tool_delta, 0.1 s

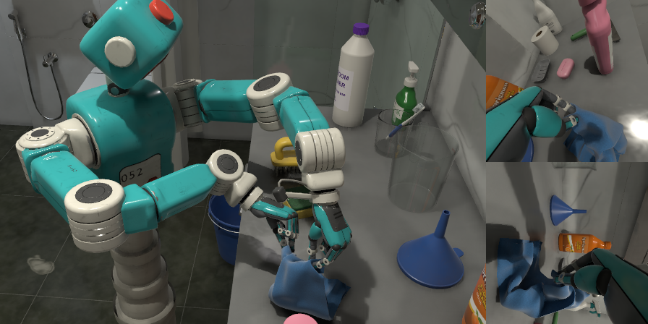R 77 565 556, 22 79 -57, 97 -22 7, 0, tips 10 27 83, 11 36 83, 4 29 42, -7 28 37, -14 27 34. L 108 523 488, -32 95 -3, -63 -18 75, 0, tips 8 -26 81, 11 -36 82, 4 -30 42, -6 -28 37, -14 -28 34. Camera 654, 0 58 82, 100 -1 0

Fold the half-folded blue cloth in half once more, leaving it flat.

R500500499500503501500t502521492i504482491m500500500r500500500l500499500 L499500500t504487495i501510496m500500500r500500500l500500500
